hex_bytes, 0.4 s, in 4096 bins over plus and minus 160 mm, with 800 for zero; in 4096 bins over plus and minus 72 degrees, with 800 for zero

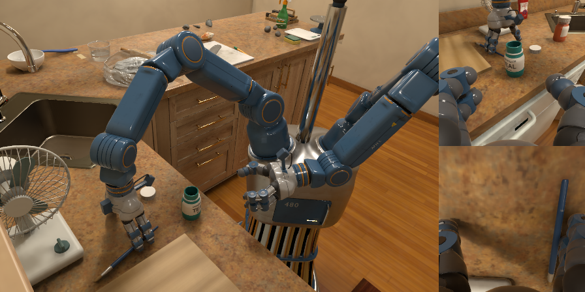R -191 619 502, 0 100 0, 71 0 -70, 115, tips 0 -72 115, 16 71 117, -15 71 118. L 106 540 568, -97 21 -12, -13 0 99, 74, tips 0 49 116, 15 -47 118, -15 -47 117. Camera 641, 4 60 80, 100 -6 0

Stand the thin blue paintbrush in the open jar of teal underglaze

8168597928008017E324180089E80D80075E80280176C8028008008008008008005A1800800800800800800800800800
